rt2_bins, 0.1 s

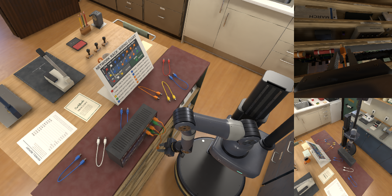R 258 -384 684, 20 -69 -70, 94 34 -7, 29. Base. Camera 735 -166 2005, -48 -33 -82, -57 82 0

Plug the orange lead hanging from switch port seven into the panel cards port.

0 129 126 126 128 128 128 191 128 128 128
